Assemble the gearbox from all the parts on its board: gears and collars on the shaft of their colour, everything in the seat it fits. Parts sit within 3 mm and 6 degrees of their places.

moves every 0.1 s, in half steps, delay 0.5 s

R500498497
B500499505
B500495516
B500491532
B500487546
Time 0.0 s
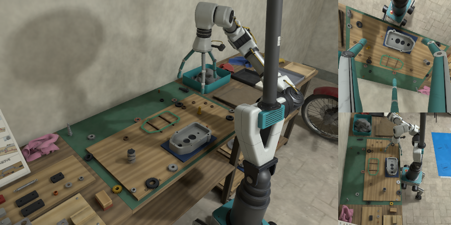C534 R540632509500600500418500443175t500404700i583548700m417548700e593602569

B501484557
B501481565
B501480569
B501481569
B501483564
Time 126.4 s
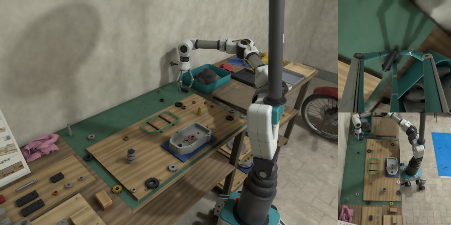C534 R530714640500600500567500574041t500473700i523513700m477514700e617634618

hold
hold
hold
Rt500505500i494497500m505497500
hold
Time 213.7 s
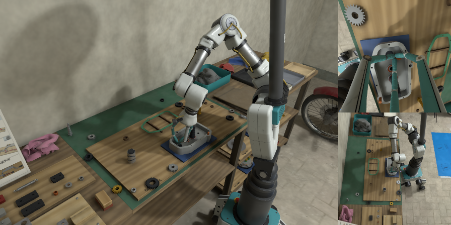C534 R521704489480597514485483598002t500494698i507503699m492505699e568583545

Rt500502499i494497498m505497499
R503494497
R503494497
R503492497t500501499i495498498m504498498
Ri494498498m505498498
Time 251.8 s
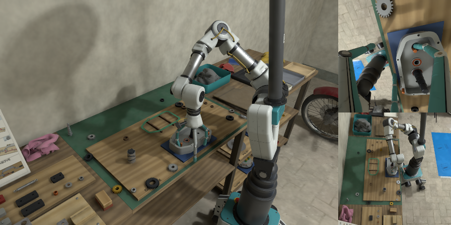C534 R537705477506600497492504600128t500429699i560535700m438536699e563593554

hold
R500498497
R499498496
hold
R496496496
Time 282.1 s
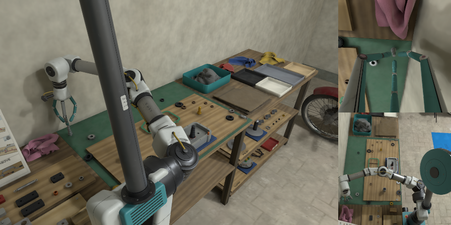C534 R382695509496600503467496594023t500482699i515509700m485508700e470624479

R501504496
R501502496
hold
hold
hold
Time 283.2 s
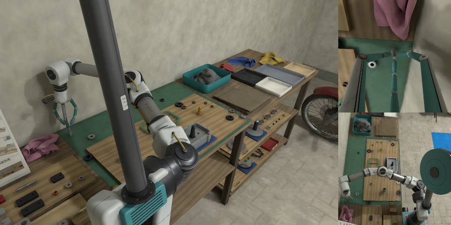C534 R382699509496600503467496594023t500482699i515509700m485509700e470625480

Rt500502499i498498499m502498499
Rt500506497i493495496m507495496
Rt500510496i487493494m513492494
Rt500512495i485492493m515492493
Ri486492494
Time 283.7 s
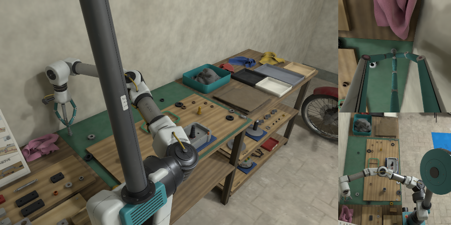C534 R382699509496600503467496594009t500489700i509505700m491506700e471625480

Rt500511496m514491494
hold
hold
hold
hold
hold
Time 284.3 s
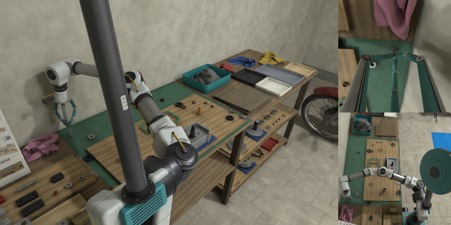C534 R382699509496600503467496594005t500491699i507505699m492505699e471625480

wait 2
R503494497
R503490497
R503488497
R501488496
R501490496
R500492494
R500492494
hold
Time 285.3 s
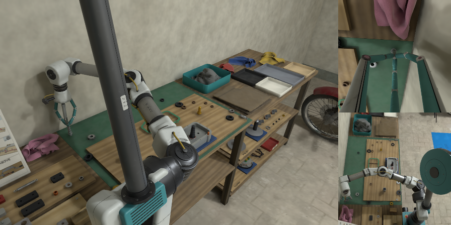C534 R382698509496600503467496594005t500491699i507504699m492505699e471625480

hold
hold
R504490496
R506480494
R508464492e503482494
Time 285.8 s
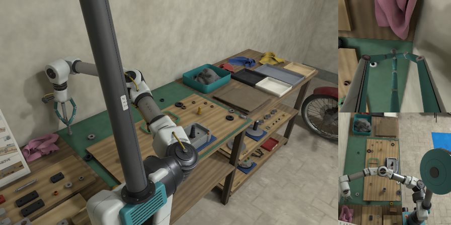C534 R382697509496600503467496594005t500491699i507504699m492505699e471625480

R513450487
R520432480
R527420473
R537418463t500510497i486492494
R544422453
R549428448
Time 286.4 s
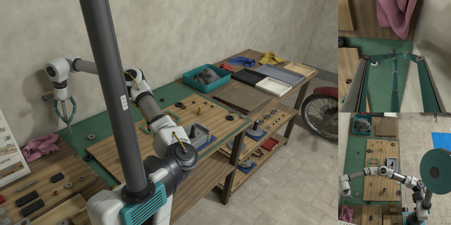C534 R383693509496600503467496594005t500491699i507504699m492505699e472623480

R554430446
R556438446500504500500
R562448446499510499500
R569462448499520499500e565470506
R572474448499528499500e569472504
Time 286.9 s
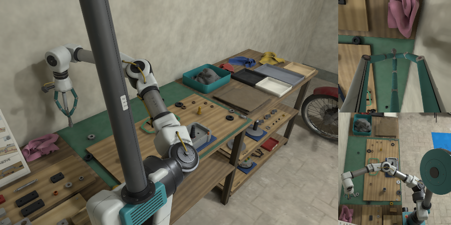C534 R390678502495600503467495594005t500491699i507504699m492505699e479613480

R576484446499534499500
R578490445499538499500
R579494449499540499500
R583494450500540500500
R583492453500540500500e575490501
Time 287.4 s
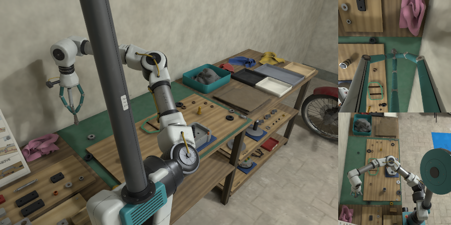C534 R402667491496600504474495596005t500491699i507504699m492505699e492605481

R583492453499540499500
R582492452499540499500e566508507
R582494449499540499500e565520511
R583496448500540500500e566518507
R586496445499540499500
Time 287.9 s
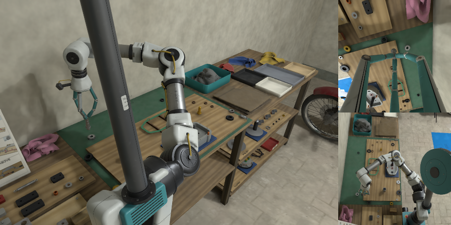C534 R419666481497600505502495600005t500491699i507504699m492505699e509600481

R585494446499540499500e565524506
R583494448499540499500e561528507
R582498449499542499500
R583498448499542499500e561530504
R586498445500540497500e558536504
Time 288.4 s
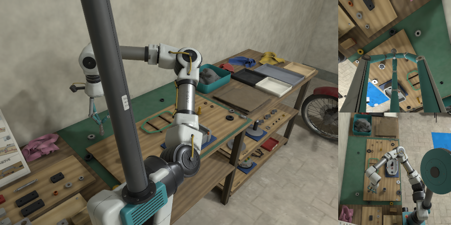C534 R437665471498600506531495595005t500491699i507504699m492505699e524601482

R582498446501540499500e555534501
R572496453501536499500e551526497
R562492457500530500500e542524500
R549490465499524499500e531524503
R538492473499518499500e523524506
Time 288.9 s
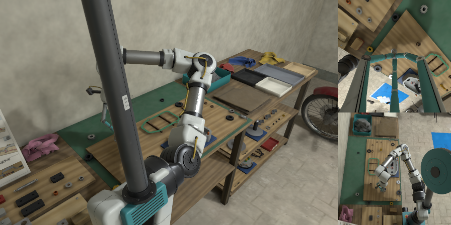C534 R453665461499600506555496583005t500491699i507504699m492505699e538605482

R527494482499514499500
R517494486
R511496489499506499500
Rt500510497m515490493
R503498497
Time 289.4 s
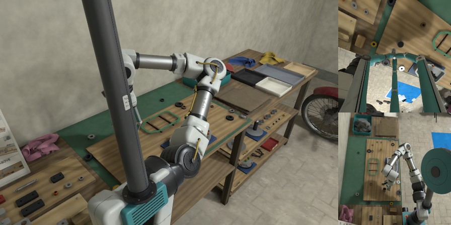C534 R468664452500600506574496567005t500491699i507504699m492505699e547610482

hold
hold
hold
hold
hold
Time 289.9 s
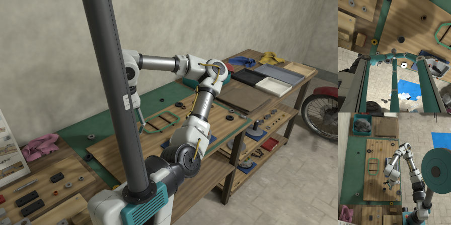C534 R472664449501600505579496561005t500491699i507504699m492505699e549612482

hold
B499495501
B496486503
R504498499501500501500 B492475506
B490465508
B488456509
R504498504 B485448511
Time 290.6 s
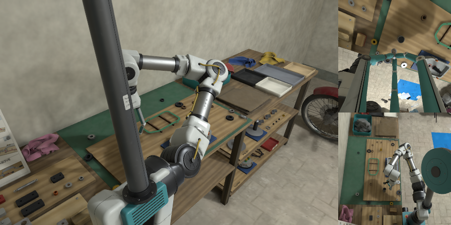C534 R472664449502600505579496561005t500490699i507504699m492504699e549612482

B483443512
B483440513
B482437514
B482436514
B482437513
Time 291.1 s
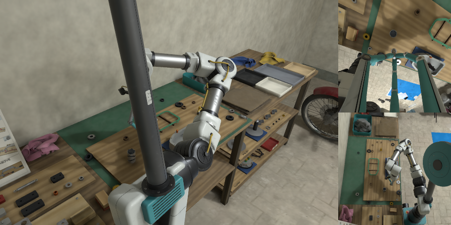C534 R485664458501600506577495563005t500490699i507504699m492504699e561613491

B483440513
B484444512
B486451511
B488458509
B490466507
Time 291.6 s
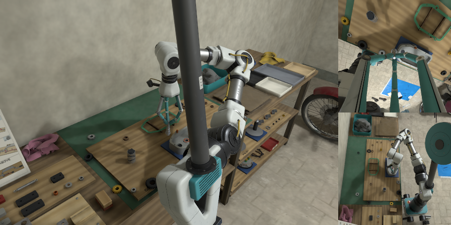C534 R510664476501600505574496567005t500490699i507504699m492504699e583613512

B493476505
B496486503
hold
hold
hold
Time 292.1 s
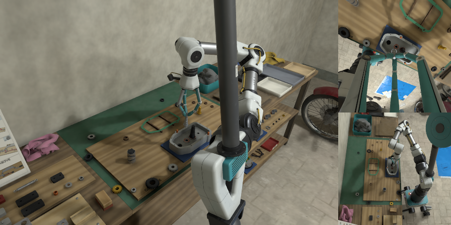C534 R529664491501600505571496570005t500490699i507504699m492504699e600612531

hold
hold
R504502501 B500500500
R501506501
R500514500499500501500
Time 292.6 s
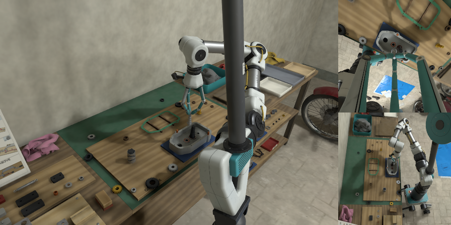C534 R532664493501600506570495571005t500490699i507504699m492504699e603611536

R499520501
R500528503497500503500
R499534504
R499538504497500503500
R499540501
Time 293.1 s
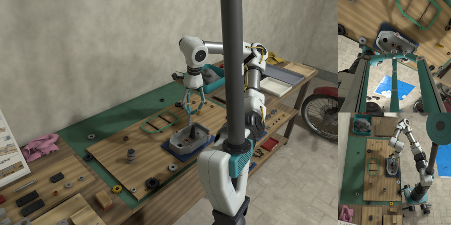C534 R532665494501600505571496571005t500490699i507504699m492504699e605612536

R500542500
R500542497
R500542497
R499542496e510518504
R499536496i487491494m515491493
